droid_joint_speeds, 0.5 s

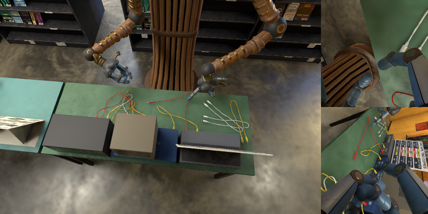R joints 3 -13 34 104 73 -106 -36, 438 -266 990, 31 86 -40, 87 -9 49, 0, tips 0 17 153, 18 0 179, 0 -24 111, -18 0 179. L joints 72 53 -132 111 39 -85 -88, 394 274 849, -10 18 -98, 87 50 0, 26, tips 0 23 163, 146 0 158, 0 -22 163, -146 0 157. Torso joints 588. Base. Camera 1102 41 2061, -41 -7 -91, -10 99 -3

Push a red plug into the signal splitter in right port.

[0.00, 0.00, 0.00, 0.00, 0.00, 0.00, 0.00, 1.00, 0.000, -0.001, 0.002, 0.000, 0.000, 0.000, 0.000, 0.000, 0.000, 0.000, 0.000, 0.000, -0.04, -0.03, 0.04, -0.02, -0.02, -0.02, -0.02, 0.87, 0.000, 0.000, 0.000, 0.000, 0.000, 0.000, 0.000, 0.000, 0.000, 0.000, 0.000, 0.000, 0.000, 0.000, 0.000, 0.000]
